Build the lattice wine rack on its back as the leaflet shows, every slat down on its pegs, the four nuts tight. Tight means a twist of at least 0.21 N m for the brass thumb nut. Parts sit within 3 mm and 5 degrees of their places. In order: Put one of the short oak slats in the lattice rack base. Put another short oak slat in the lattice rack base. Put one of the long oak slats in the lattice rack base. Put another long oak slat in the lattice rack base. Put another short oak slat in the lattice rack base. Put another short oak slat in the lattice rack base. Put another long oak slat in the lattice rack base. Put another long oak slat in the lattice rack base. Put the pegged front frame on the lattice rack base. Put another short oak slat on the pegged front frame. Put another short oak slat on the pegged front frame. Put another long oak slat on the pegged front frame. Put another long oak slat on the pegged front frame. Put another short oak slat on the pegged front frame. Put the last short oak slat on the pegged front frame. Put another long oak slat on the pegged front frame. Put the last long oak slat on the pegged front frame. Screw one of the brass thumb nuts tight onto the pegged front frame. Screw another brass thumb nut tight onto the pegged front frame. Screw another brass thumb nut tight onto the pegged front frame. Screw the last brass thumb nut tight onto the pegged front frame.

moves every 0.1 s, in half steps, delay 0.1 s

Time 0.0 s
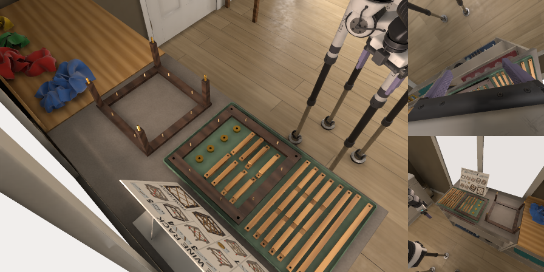C557 R627672410500600500546500411110e706655423

hold
R500494500
R500480500e500482500
R500466500e500466500
R500462500e500460500
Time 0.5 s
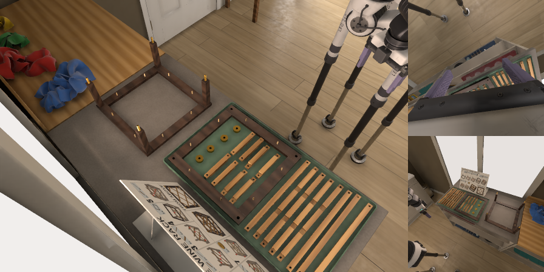C557 R627669410500600500546500411110e706654423

R500468500e502466501
R500482500e502480501
hold
hold
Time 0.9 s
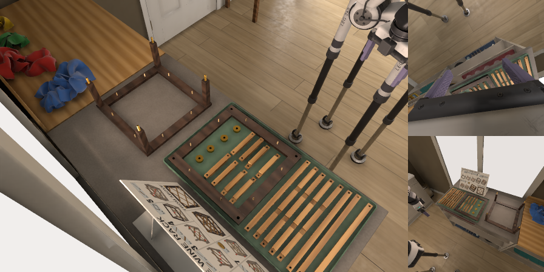C557 R627663410500600500546500411110e706647423

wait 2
B501499500
B504496502
B509492506
B515486509
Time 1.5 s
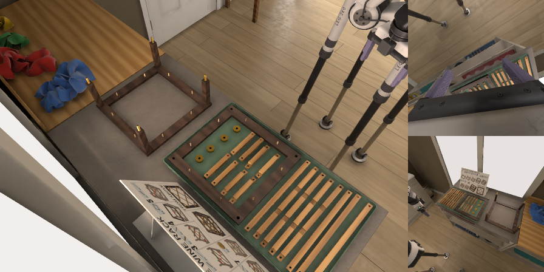C557 R626663410500600500546500411110e705647423

B521480512
B527475516
B531472519
B535468521
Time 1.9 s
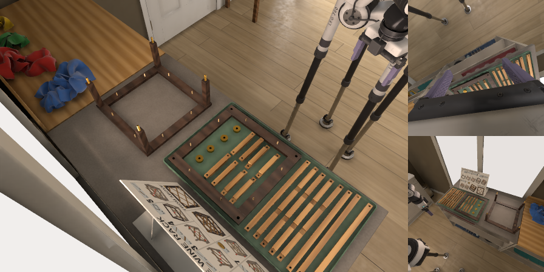C557 R619663411500600500550500413110e697647427

B539465522
B542462524
B544461526
B545460527
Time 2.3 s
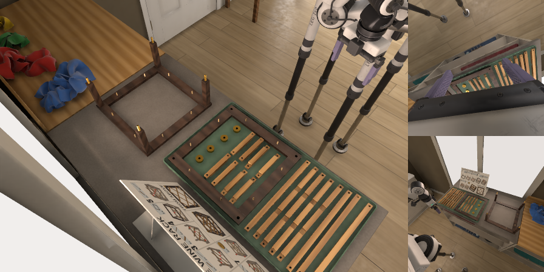C557 R604663411500600500555500417110e681647432

B546459527
B545459526
B544460525
B542462525
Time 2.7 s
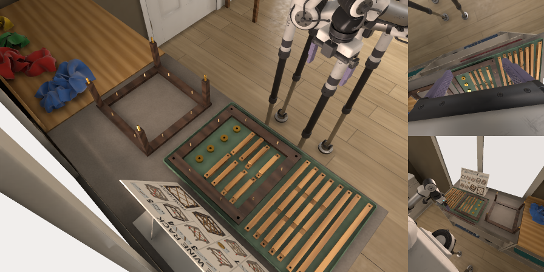C557 R586663410500600500562500421110e661647438

B540464524
B536467521
B532471519
B528475516
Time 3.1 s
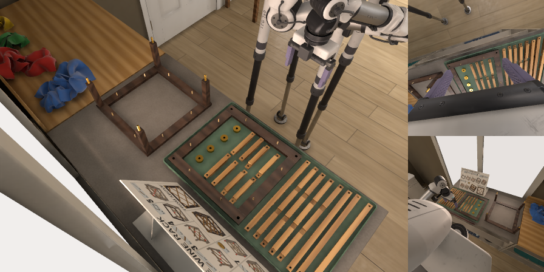C557 R571663408500600500567500426110e644647441

B523479513
B517484510
B511490507
B505495503
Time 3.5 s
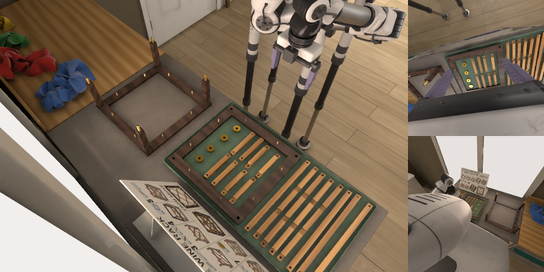C557 R562663407500600500570500429110e633647443

hold
hold
hold
hold
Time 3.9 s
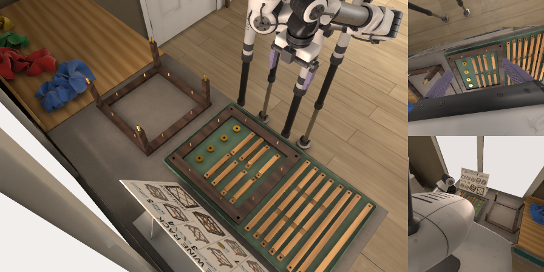C557 R561663407500600500571500429110e632647443

hold
E496512
E486538
E476566
E470581
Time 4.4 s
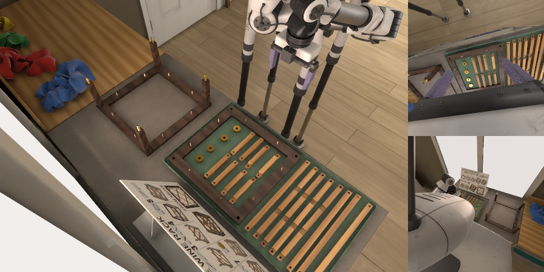C557 R561663407500600500571500429110e632647443

E473574
E482549
hold
hold
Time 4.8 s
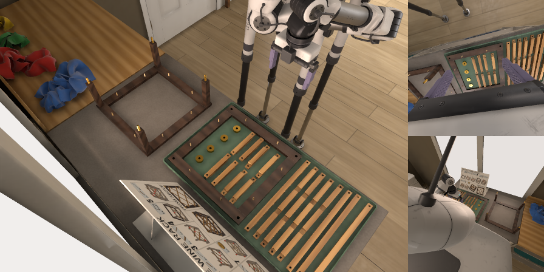C557 R561663407500600500571500429110e632647443

hold
hold
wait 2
R490520476503500497500e496480499
R482544450504500496500e486452497
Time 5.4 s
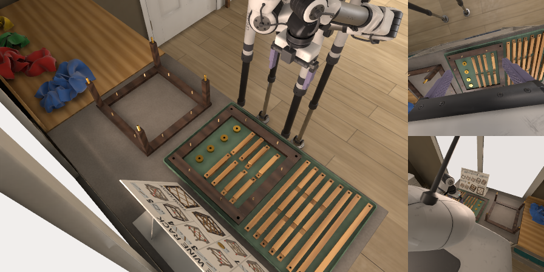C557 R561663407500600500571500429110e632647443

R475566438506500494500e479458481
R474580436507500493500e472490455
R469586438509500492500
R468590442507500490460
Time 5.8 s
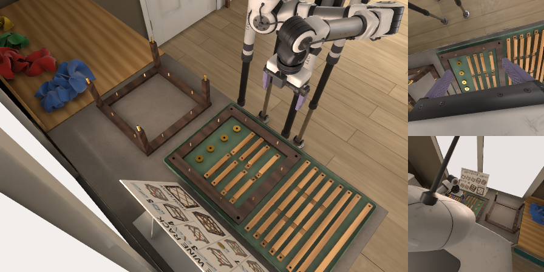C557 R556676395505600505571500429110e628640438

R465592447506500492460
R462592450507500493460
R464592454507498493500
R466592457506498492500
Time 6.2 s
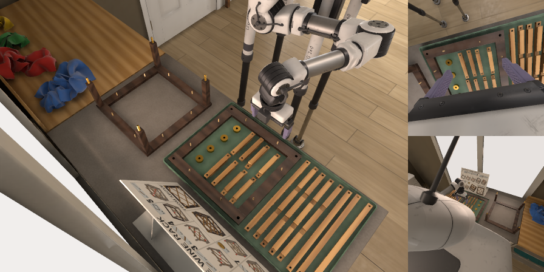C557 R549696383511599512571500429110e619647423

R469592463506500492460
R472588469507500493460
R479574479504500496460
R487556490501500499470
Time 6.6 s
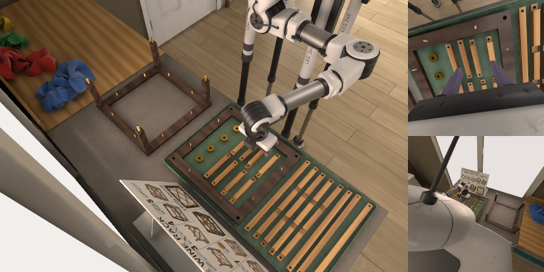C557 R542716375517597518571500430054e609655412

R494530497
hold
hold
hold
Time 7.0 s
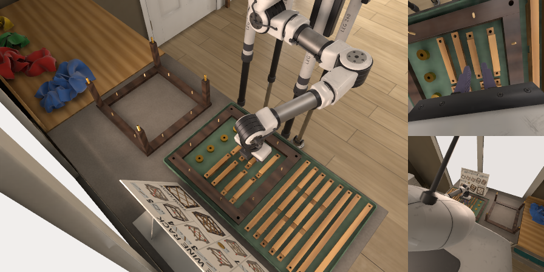C557 R540723374518597519571500430024e606659410

R500510500
R499522499
R499530499
R499532499
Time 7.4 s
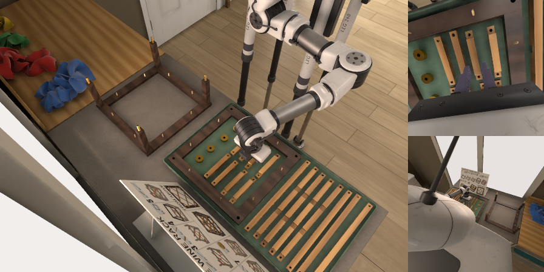C557 R540726374518597518571500430024e606660410

R499528499
R499522501
hold
R500504500
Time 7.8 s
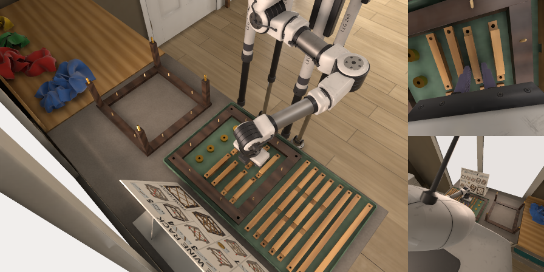C557 R540732374518597518571500430024e606663409

R501500499499500499476
hold
hold
hold
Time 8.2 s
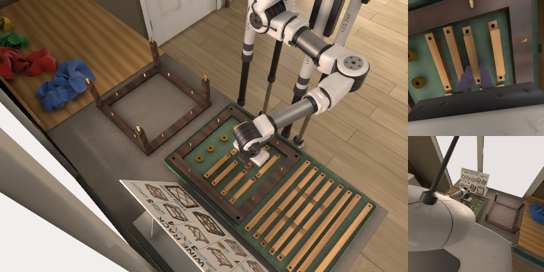C557 R540732373518597518571499430016e606663409

R500498500
R500490500
R500478500
R500458500
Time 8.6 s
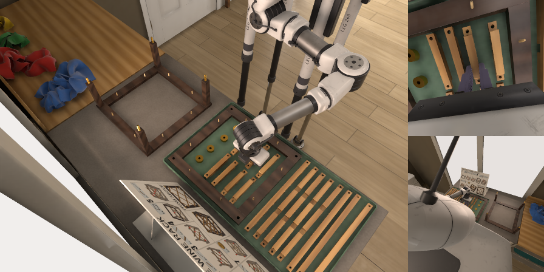C557 R540731373518597518571499430015e606663409

R500442500
R500442500
R500448500
R499464501
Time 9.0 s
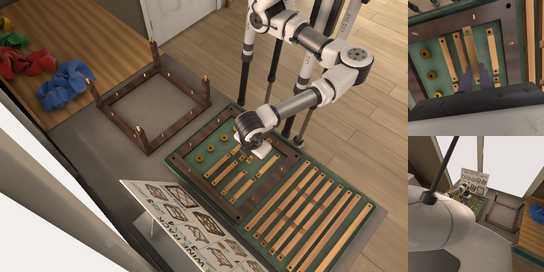C557 R540719373518597518571499430015e606657410

R499478501
R500490500
R500496500
hold
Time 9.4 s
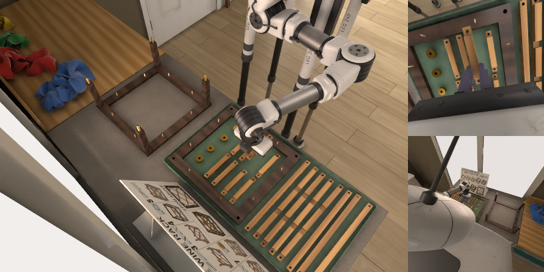C557 R540715374518597518571499430015e606654410

hold
R484474504500486500500
R466452511500470500500e483460494
R448450515500456500500e472440491
R436458518501448501500e469454488
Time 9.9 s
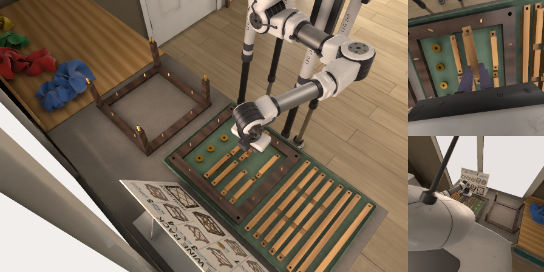C557 R536709375516597520579499438015e604650410

R431466521501444501500
R429472522500442500500
R426476522500442500500
R423476522501444501500
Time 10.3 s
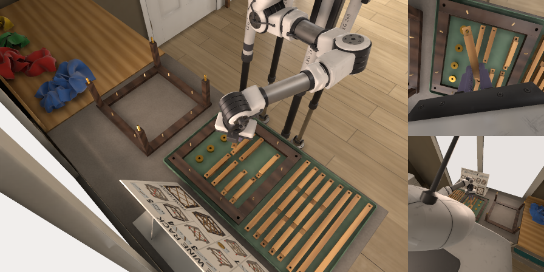C557 R522702379507597524597499475015e598642407

R422478521501444501500e473494487
R423482519499444501500e470494487
R425486518499442501500e470486490
R423486516500442500500e466478491
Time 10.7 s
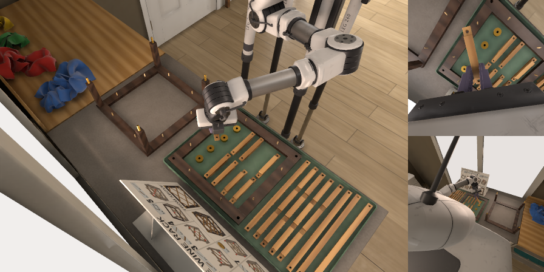C557 R505697384496597525598500517015e591640404

R423488519501444501500e465474493
R423490519500444503500
R425492518499442501500
R425496518500442500500e462492490
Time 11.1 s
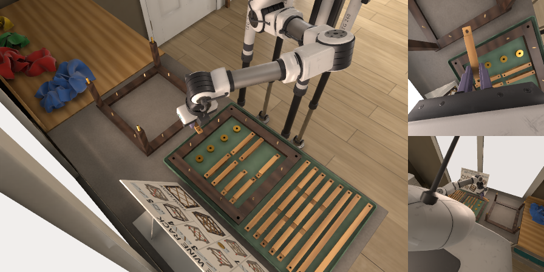C557 R488694388486597521582500557015e583634402

R423498519500444500500e459516481
R425502518500444500500e455506485
R423504516499442501500e451500487
R423504516499442501500e448504487
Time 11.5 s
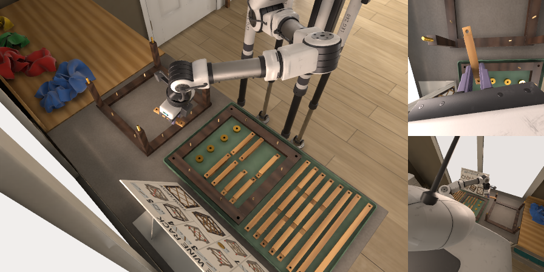C557 R471694392479597513551499586015e573634400

R426512516501442501500e444498491
R431524515501446501500e442510490
R442548515499460501500e446528485
R456576512499478501500e455536485
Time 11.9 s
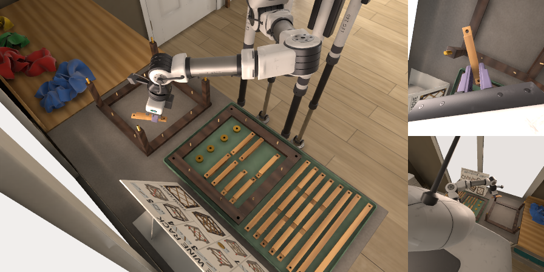C557 R455697396475597503510499599015e561635397

R477594505500490500500
R494598500
R501584499
R501560499
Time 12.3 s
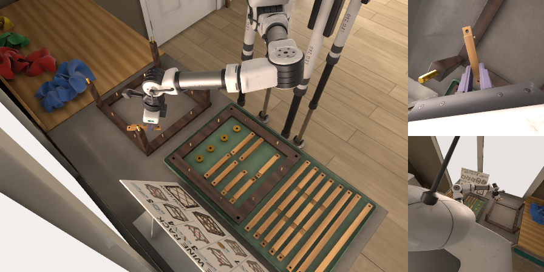C557 R449716397475597500500500600015e553643394

R500532500
hold
hold
hold
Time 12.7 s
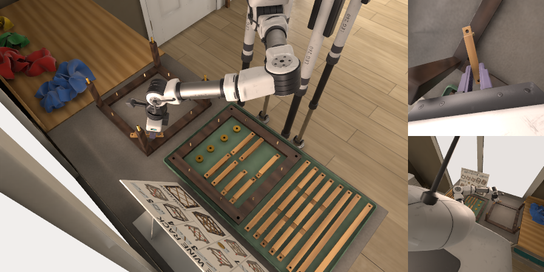C557 R449724397474597500500500600015e553648393

hold
R503502509
R506504517
R506502514
hold
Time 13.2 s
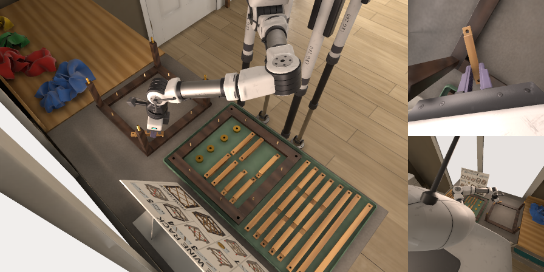C557 R450725399474597500500500600015e553647393

hold
hold
R500512500
R500522500
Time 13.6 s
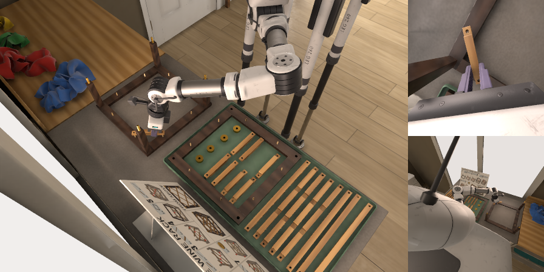C557 R450725400474597500500500600015e553647394

R500524500
R501522501
R501514501
hold
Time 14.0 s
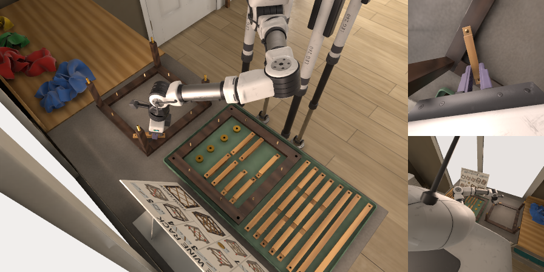C557 R450730400474597500500500600015e553649393

hold
R501502499500500500514
R501502499500500500512
hold
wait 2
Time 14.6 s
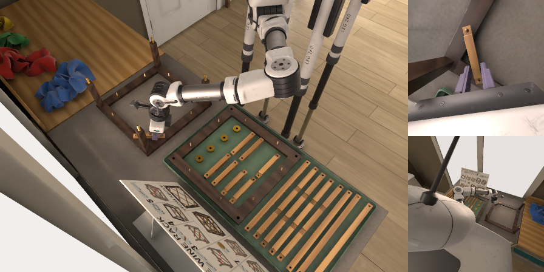C557 R450730400474597500500500600029e553650393

R499498501
R504480499
R514448492500496500500
R536432479500488500500
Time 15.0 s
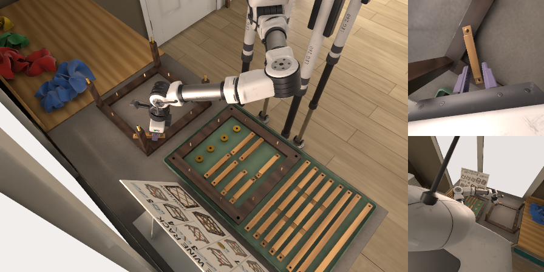C557 R451729400474597500500500600027e553649393

R563440467500478500500
R581456454500472500500
R590470448500472500500
R592478446500472500503
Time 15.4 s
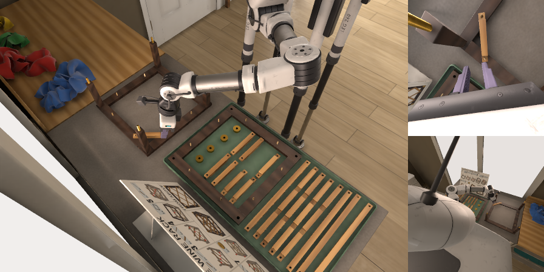C557 R463716393474597496485500599027e567641396

R595482443500472500500
R595488443501472499500
R595494446501472499500
R597500447500470500495
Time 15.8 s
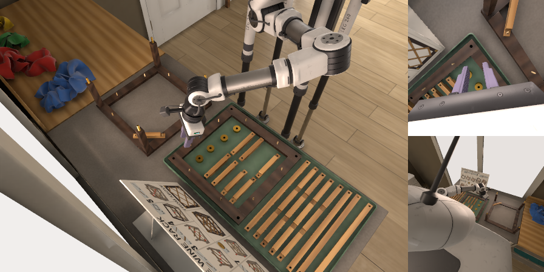C557 R483712380475597491464500593030e585637402

R598504448499470499500
R598508448499472499500
R597514447500472500505
R592522448500472500500
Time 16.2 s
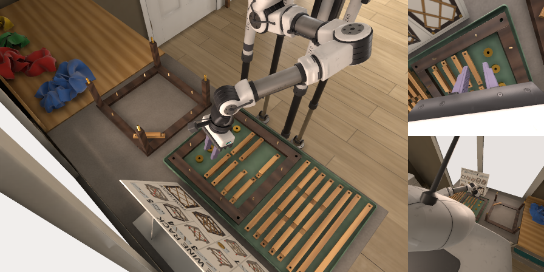C557 R505712369478597485445500583029e599636410

R587532454500474500500
R568538464500480500500
R543540478500490500500
R520530489499496499500
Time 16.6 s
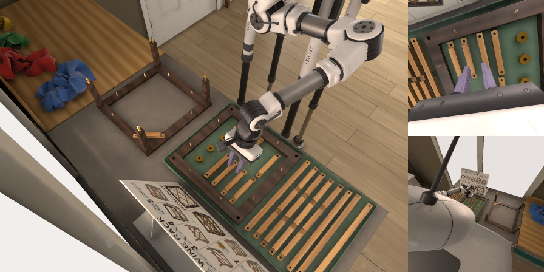C557 R523719359481597482430500572025e608639415

R506516497
hold
hold
hold
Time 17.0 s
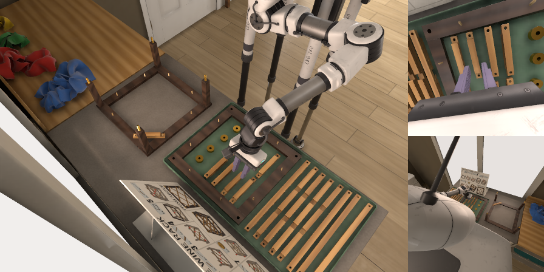C557 R525723357482597481429500570025e609641415

R501512499
R501524499
R501534499
R501536499
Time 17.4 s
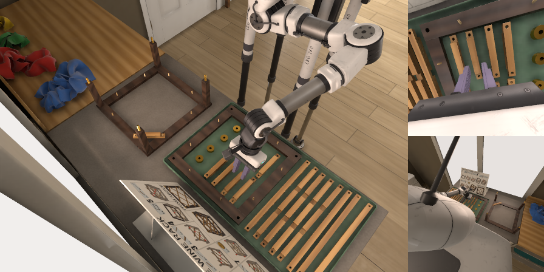C557 R526725357482597481429500570025e609642415

R500530500
R500522500
R500512500
hold
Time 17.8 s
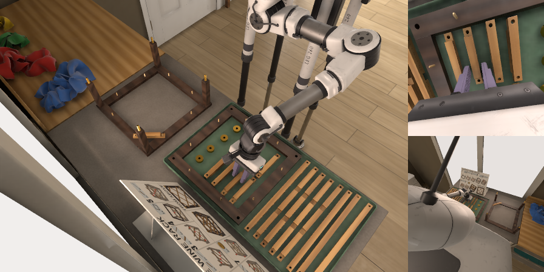C557 R526732357482597481429500570025e609646414

hold
R500500500500500500475
hold
hold
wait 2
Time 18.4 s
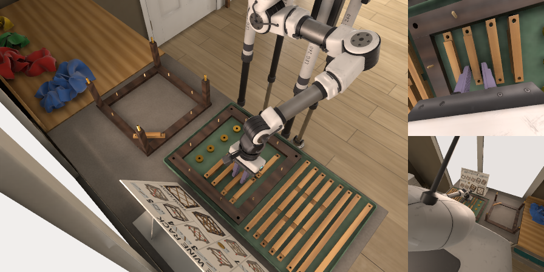C557 R526733357482597481429500570018e609646414

hold
R500498500
R500490500
R501478499
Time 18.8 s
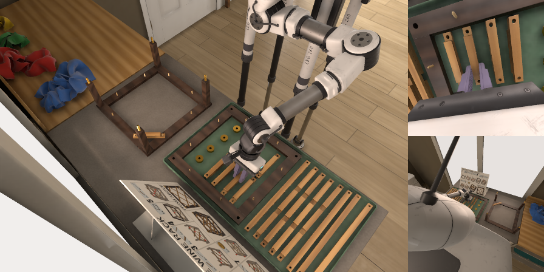C557 R526732357482597481429500570015e609646414

R501460499
R501444499
R501440499
R500446500
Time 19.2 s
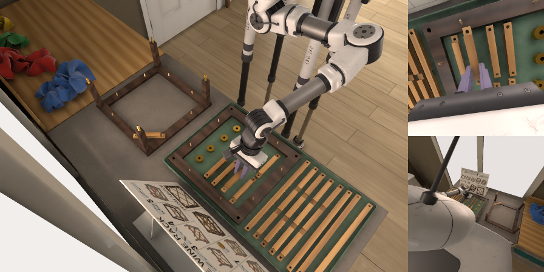C557 R526723357482596481429501570015e609642415

R500462500
R501476501
hold
hold
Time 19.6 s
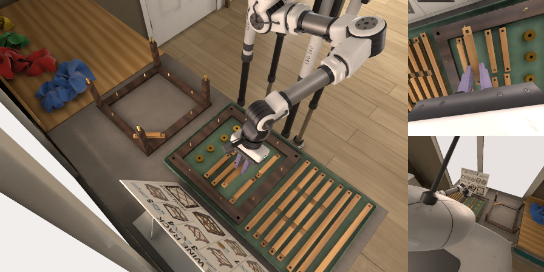C557 R526715357482596481429501570015e610637417

hold
hold
R484476524500504500500
R467454549500508500500e500480508
R451458570500512500500e501502501
